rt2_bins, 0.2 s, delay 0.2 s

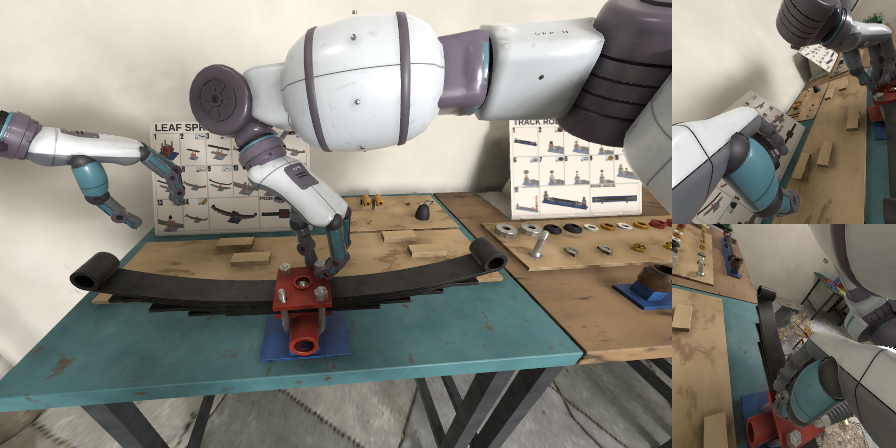R 600 -2 122, 0 0 -100, -64 -77 0, 9, tips 21 42 153, 33 71 155, 9 71 154. L 719 298 169, 17 -20 -97, -63 73 -26, 57, tips 21 -19 153, 30 -97 155, 6 -96 155. Base. Head -4 31. Camera 272 -6 388, 85 -6 -52, -7 -100 0

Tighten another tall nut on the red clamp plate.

0 128 128 128 130 128 61 255 128 130 127 127 126 127 128 128 128 128 128 128 128 128 128 134 128 128 128 128 128 128 128 128 128 128 128 128 128 128
